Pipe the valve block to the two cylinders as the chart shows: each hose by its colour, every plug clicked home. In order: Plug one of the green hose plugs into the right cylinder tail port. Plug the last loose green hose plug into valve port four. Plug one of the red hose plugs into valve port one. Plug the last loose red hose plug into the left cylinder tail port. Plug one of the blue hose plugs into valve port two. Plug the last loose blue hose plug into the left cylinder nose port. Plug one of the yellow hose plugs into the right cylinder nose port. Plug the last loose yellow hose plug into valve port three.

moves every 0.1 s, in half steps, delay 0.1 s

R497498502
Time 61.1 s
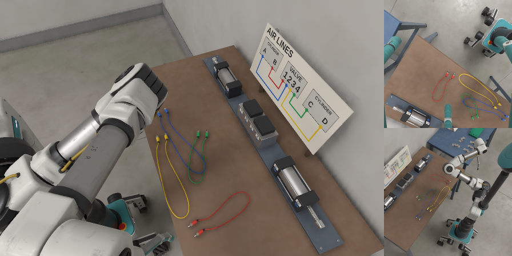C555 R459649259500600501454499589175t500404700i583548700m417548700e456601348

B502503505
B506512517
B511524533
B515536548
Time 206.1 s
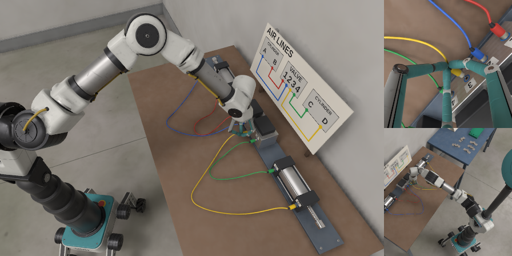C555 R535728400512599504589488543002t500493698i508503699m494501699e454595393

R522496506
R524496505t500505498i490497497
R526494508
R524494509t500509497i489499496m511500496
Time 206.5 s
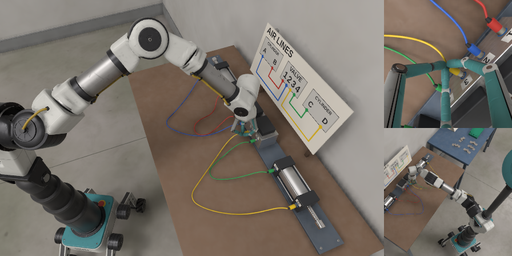C555 R537728401510599504589489543004t500489699i508498699m494497698e456599394

Rt500511497i488500496m512500496
R509496504t500513496i486500495m513500495
R495500496
R487500494
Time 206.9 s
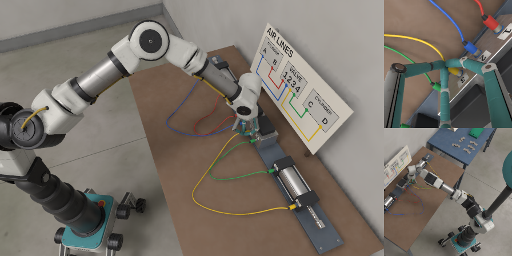C555 R539728402510599504589489543005t500488699i507497698m494496698e456601394

R482500492
R481500495t500507498i492500498m508501498
R485498495
Ri491497497
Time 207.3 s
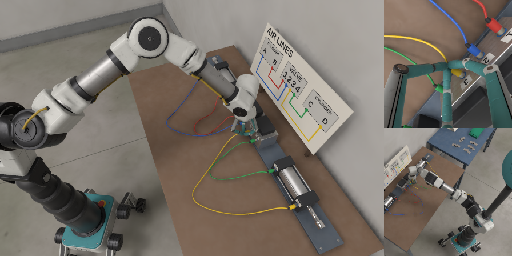C555 R537728401511599504589488544000t500494698i507502699m494501699e456599394

Rm509496497
hold
hold
Rt500501499i493496497m507497497
R496498498t500499500i496498498m503499498
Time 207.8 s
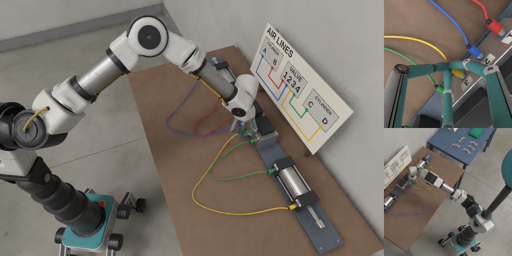C555 R537728401511599504589488543000t500494698i507504699m494503699e455598394

R496494498t500491501i505503500m494504500
R494486497t500494502i503502500m496503501
R486466492t500491501i509505500m491506501e498486492
R476444491t500497500i504502500m496503500
R460420491t500493500i507504500m493504500
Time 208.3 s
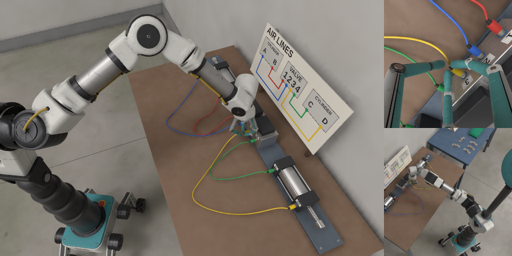C555 R536726400511599504589488543013t500486700i511507699m489506699e454596394

R442406496498500504500t500497500i502501500m498501500
R416402507498500508500t500493500i506503500m494504500
R396406516495500512500t500497500i502501500m498501500e427436530
R387414521494500513500t500493500i507504500m493504500e426442531
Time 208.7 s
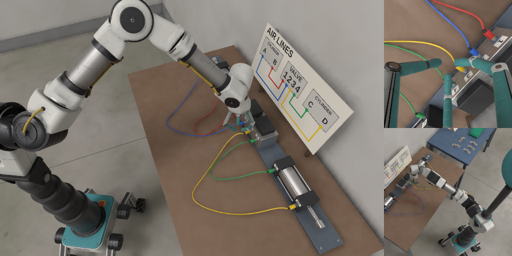C555 R528713400510599503589490544027t500480699i517510699m483510699e446584395

R391424519494500513500t500497500i503502500m497501500e429452529
R412442516495500512500t500493500i507504500m493504500
R435458512t500490500i509505500m491505500
R462476506499500505500t500490500m491505500
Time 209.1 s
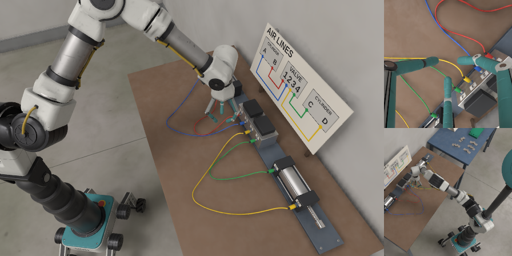C555 R510700403504600501590496544040t500473699i523513699m477513699e432573399

Ri505503500
R492494498499500503500
hold
R499498498
